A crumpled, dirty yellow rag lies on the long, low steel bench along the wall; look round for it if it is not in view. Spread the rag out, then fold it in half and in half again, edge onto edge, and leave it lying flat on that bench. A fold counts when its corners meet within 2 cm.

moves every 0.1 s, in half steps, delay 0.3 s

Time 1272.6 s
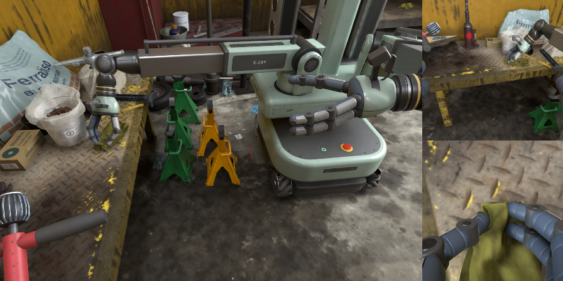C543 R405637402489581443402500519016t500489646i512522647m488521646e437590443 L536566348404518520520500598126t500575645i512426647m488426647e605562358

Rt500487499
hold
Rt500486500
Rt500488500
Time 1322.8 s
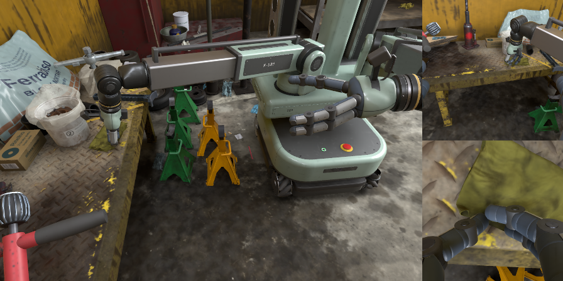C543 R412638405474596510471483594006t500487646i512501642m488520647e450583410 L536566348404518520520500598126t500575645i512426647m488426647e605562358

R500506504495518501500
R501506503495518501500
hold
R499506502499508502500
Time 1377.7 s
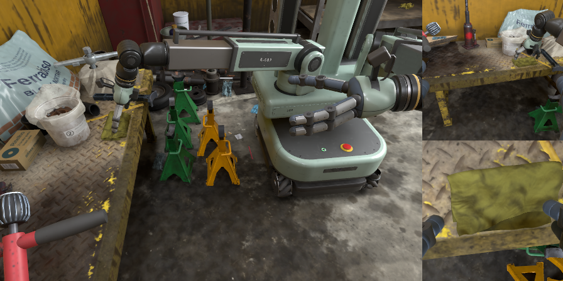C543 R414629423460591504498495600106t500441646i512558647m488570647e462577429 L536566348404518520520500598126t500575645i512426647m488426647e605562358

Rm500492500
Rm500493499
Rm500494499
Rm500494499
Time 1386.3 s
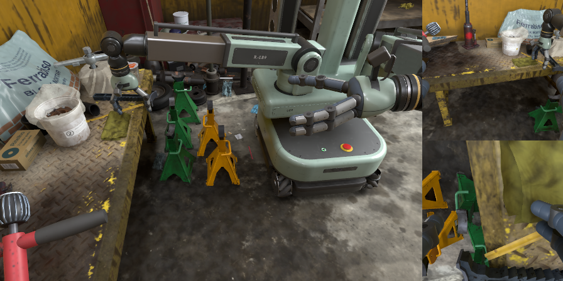C543 R421633442500600502400500499093t500441646i512547647m488554647e445577446 L536566348404518520520500598126t500575645i512426647m488426647e605562358

Rm500506500
Rm500507500
Rm500506500
Rm500506499
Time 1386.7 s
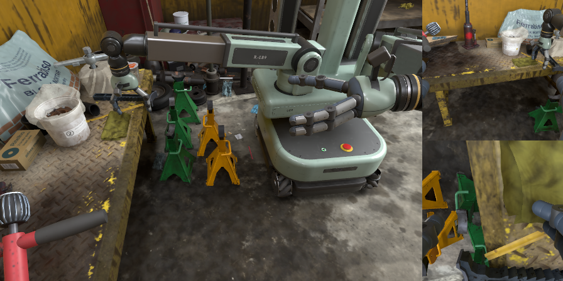C543 R421633442500600502400500499096t500441646i512547647m488561648e445577446 L536566348404518520520500598126t500575645i512426647m488426647e605562358

Rm500505499
hold
hold
hold
R501496503
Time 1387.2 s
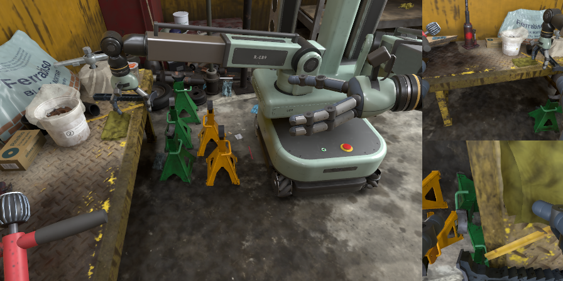C543 R421633442500600502400500499100t500441646i512547647m488570647e445577446 L536566348404518520520500598126t500575645i512426647m488426647e605562358

hold
hold
hold
hold
R510500494494510503500
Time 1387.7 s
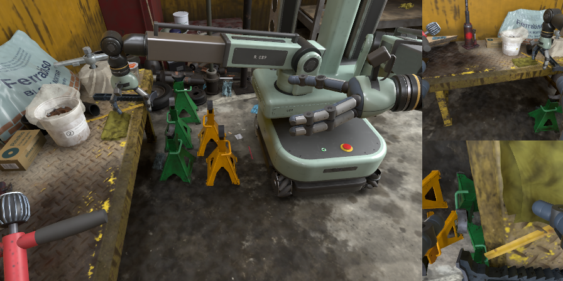C543 R420633442500600502400500499101t500441646i512547647m488572647e445577446 L536566348404518520520500598126t500575645i512426647m488426647e605562358

R519504491490520506500
R526508487486530508500
R529508487484532507500
R529510487483532509500
R526510487484530507500
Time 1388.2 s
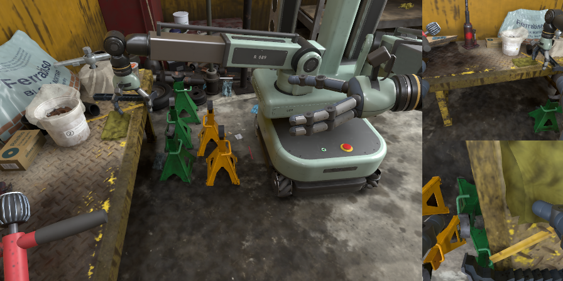C543 R422634441498600499400498506101t500441646i512547647m488572647e447577447 L536566348404518520520500598126t500575645i512426647m488426647e605562358

R519512491488522505500
R510512494494512503500
R504514498
R501514498
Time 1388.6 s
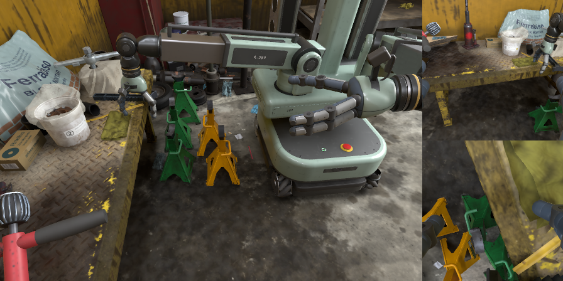C543 R426636439493599490403495524101t500441646i512547647m488572647e454580449 L536566348404518520520500598126t500575645i512426647m488426647e605562358

R501512498
R502510501
R502506501
hold
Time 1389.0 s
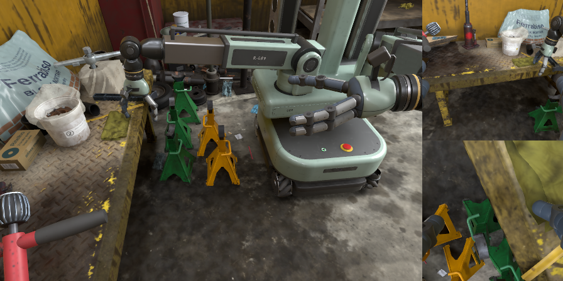C543 R427639439492599489404495527101t500441646i512547647m488572647e456582450 L536566348404518520520500598126t500575645i512426647m488426647e605562358

hold
Rm500497500
hold
Rm500496500
Rm500495501
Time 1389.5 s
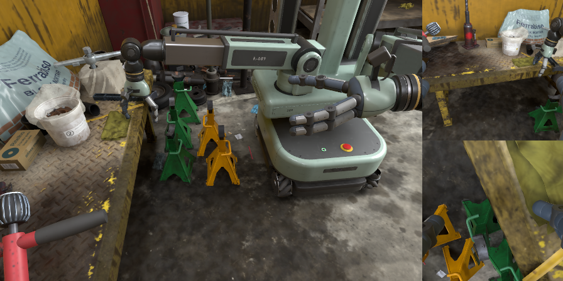C543 R427640439491599489404495527102t500441646i512548647m488572647e457583450 L536566348404518520520500598126t500575645i512426647m488426647e605562358

Rm500494501
Rm500494501
Rm500494501
Rm500494500
Rm500494500
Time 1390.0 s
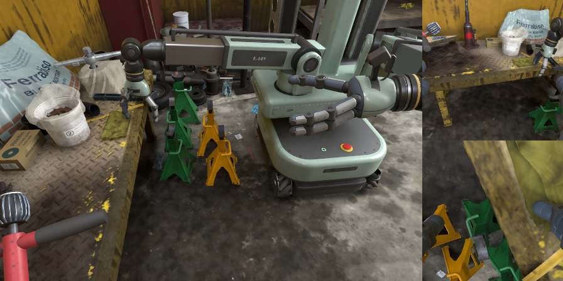C543 R427640439491599489404494527100t500441646i512548647m488568646e457583450 L536566348404518520520500598126t500575645i512426647m488426647e605562358

hold
hold
hold
Rm500492501
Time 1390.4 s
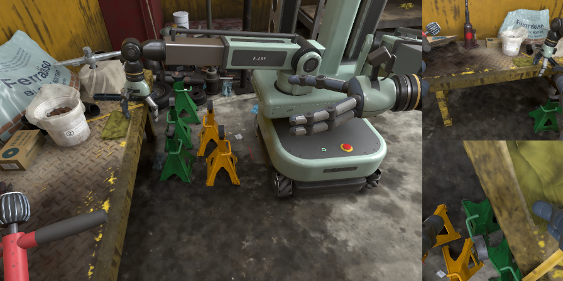C543 R427640439491599489404494527098t500441646i512548647m488564646e457583450 L536566348404518520520500598126t500575645i512426647m488426647e605562358

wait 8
R501496498
R501492498
R501486498
R501480498
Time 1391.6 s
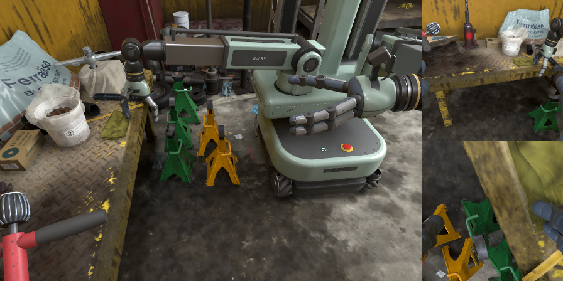C543 R427640439491599489404494527096t500441646i512548647m488560646e457583450 L536566348404518520520500598126t500575645i512426647m488426647e605562358

R502470492
R502462480
R503464467
R504472458
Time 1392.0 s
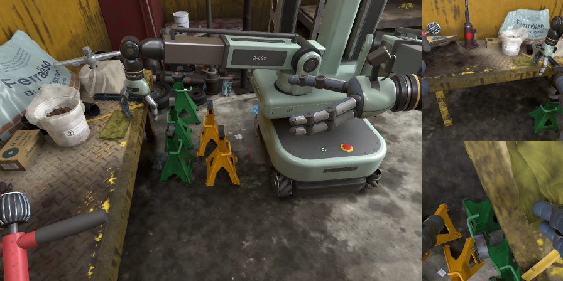C543 R427638438492599489404495527094t500441646i512548647m488556647e457582450 L536566348404518520520500598126t500575645i512426647m488426647e605562358

R506480455
R505482456
R505486468
hold
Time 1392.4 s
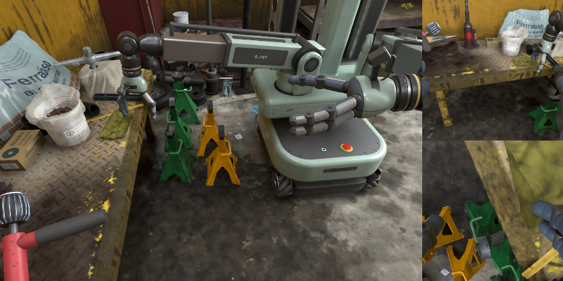C543 R427633433492599489404495527094t500441646i512548647m488556647e456578446 L536566348404518520520500598126t500575645i512426647m488426647e605562358

hold
hold
hold
R486498501496516502500
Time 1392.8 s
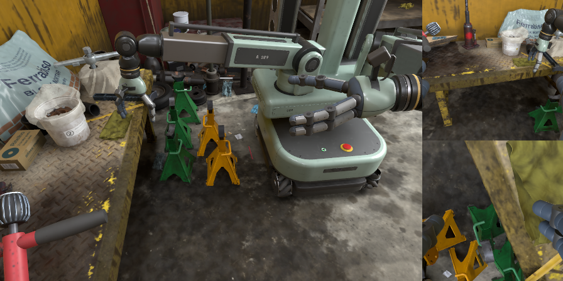C543 R428631428492599489404495527094t500441646i512548647m488556647e457576441 L536566348404518520520500598126t500575645i512426647m488426647e605562358

R471498502495532504500
R461498500494542506500
R461498500494546506500
R462498501495546509500
R465498500495548509500
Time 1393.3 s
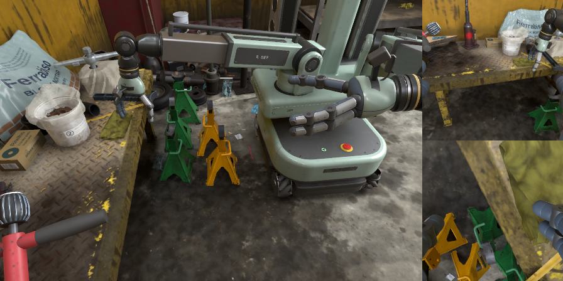C543 R426631428490599488406495534094t500441646i512548647m488556647e456576442 L536566348404518520520500598126t500575645i512426647m488426647e605562358

R468496500495548509500
R469496498494546506500
R472498500494546506500
R474498501494546506500
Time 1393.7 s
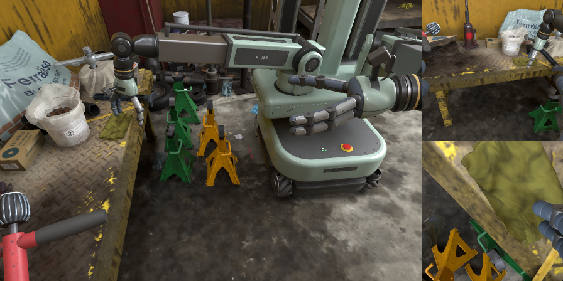C543 R419631428483598489419493558094t500441646i512548647m488556647e453576441 L536566348404518520520500598126t500575645i512426647m488426647e605562358

R479500500493548508500
R479498500493548508500
R482500499496548507500
R485498498496546507500
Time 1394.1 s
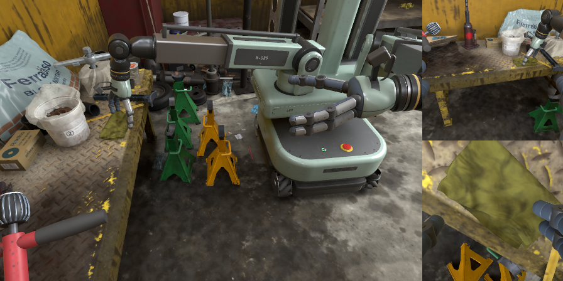C543 R414631428477597491438493578094t500441646i512548647m488556647e452577440 L536566348404518520520500598126t500575645i512426647m488426647e605562358

R488500500496546507500
R491500499493546508500
R494500499493546508500
R497500498494542506500
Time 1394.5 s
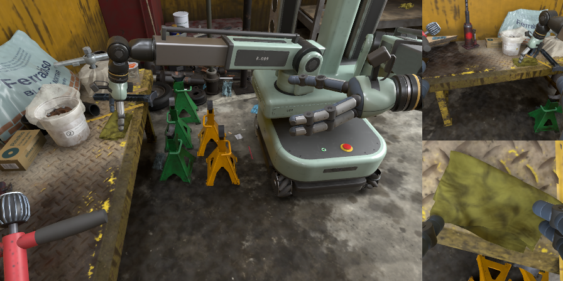C543 R410632428472596495462493592094t500441646i512548647m488556647e452578438 L536566348404518520520500598126t500575645i512426647m488426647e605562358

R500506500497532505500
R500514500498520503500
R500522500
R500524500500504500500
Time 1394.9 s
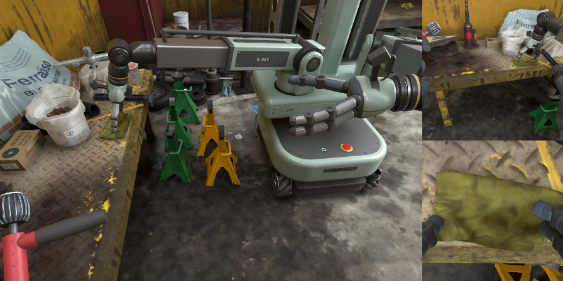C543 R409632428467594500488496599094t500441646i512548647m488556647e453579436 L536566348404518520520500598126t500575645i512426647m488426647e605562358

R503522499
R503516499
R503510499
R500506500
